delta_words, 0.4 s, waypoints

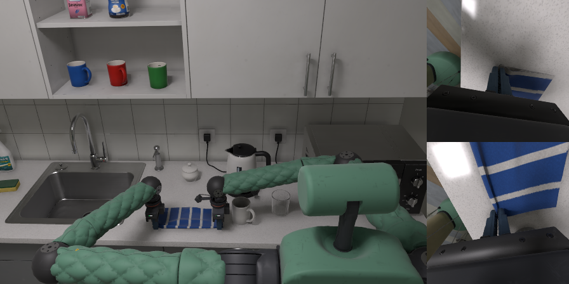R -7 1103 1247, 1 100 4, 4 -4 100, 5. L -278 1103 1257, 0 100 3, 4 -3 100, 3. Camera 2027, -1 49 87, 100 3 0

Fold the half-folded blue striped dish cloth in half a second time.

R right 1 up 14 away 9 tipaway 1 close 4 L up 14 away 9 tipaway 1 close 3
